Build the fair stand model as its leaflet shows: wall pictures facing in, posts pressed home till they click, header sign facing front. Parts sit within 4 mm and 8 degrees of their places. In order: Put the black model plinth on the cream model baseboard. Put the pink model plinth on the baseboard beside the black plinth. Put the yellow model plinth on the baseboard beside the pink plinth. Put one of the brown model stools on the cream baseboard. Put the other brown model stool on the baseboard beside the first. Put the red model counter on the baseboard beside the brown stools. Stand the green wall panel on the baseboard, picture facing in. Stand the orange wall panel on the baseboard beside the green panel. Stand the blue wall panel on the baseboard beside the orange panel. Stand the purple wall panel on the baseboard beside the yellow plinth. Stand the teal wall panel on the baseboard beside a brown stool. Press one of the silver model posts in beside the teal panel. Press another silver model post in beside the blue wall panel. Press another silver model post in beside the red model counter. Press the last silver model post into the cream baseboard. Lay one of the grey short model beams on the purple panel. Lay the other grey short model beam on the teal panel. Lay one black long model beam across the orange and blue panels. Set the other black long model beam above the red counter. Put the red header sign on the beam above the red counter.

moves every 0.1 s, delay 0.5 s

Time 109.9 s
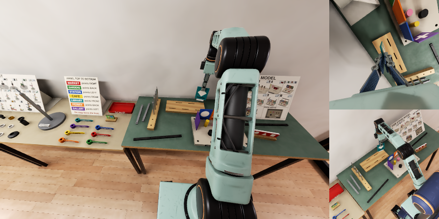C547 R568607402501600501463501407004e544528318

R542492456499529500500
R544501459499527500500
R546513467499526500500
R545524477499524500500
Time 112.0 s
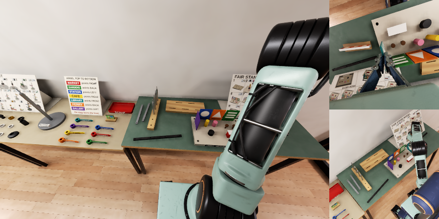C547 R622623354501600500400501509004e558520303

hold
hold
hold
hold
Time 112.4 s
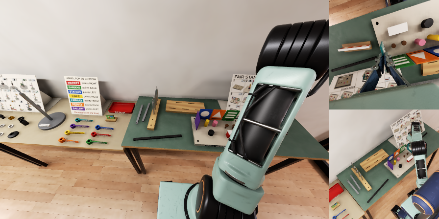C547 R622625354500600500400500509004e558521304

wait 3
R501505501
R500509501
R500508501
R500503501500500499514
hold
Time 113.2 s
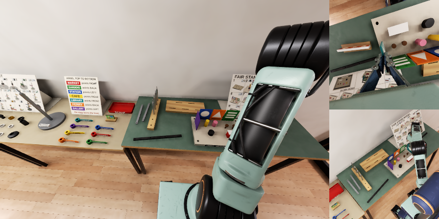C547 R622626354500600499400500509004e559522305

hold
R500499499
hold
hold
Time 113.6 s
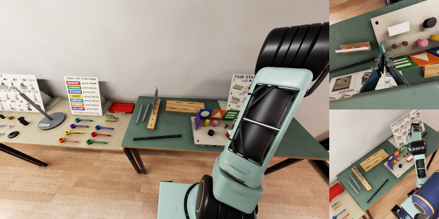C547 R623628355500600499400500509005e559522305

hold
R501491500
R501482500500500500504
R498474500
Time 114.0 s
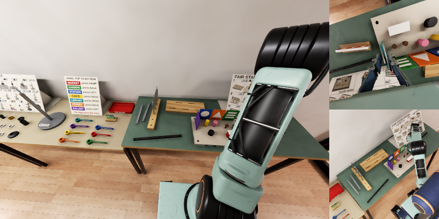C547 R623628355501600499400501509020e559522306

R492471501
R479473504500500500497
R466478507
R454484511
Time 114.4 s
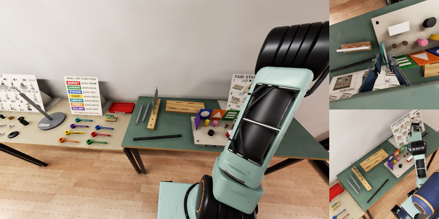C547 R623625355501600500400501509020e559521304

R444486515
R441488515
R440489514
R437492511
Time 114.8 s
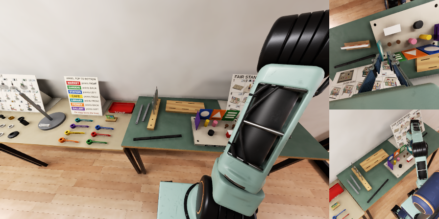C547 R617614356501600500400501509021e555518301

R437494509
R437494510
R437494512
R438493511
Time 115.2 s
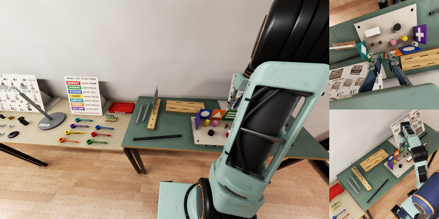C547 R593608362502600500400502509021e545513294

R438491511
R439491511
R439494512
R438496513e481504508
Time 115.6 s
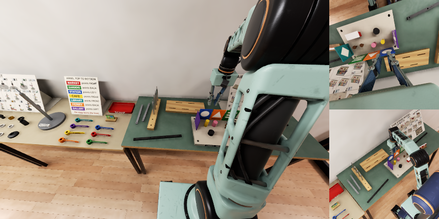C547 R566605367502600500400502509021e537510288

R437497512
R439497512
R440497513
R439501514
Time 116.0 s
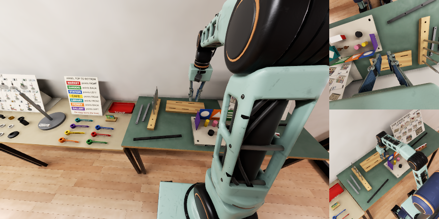C547 R539602372502600499400502509021e531509287

R441506513
R448510512
R456511509
R471513506
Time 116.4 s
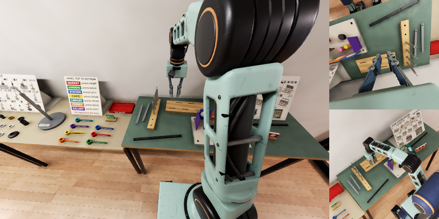C547 R512600378501600499400502509021e523512292

R485514504
R495509502
R499503500
hold
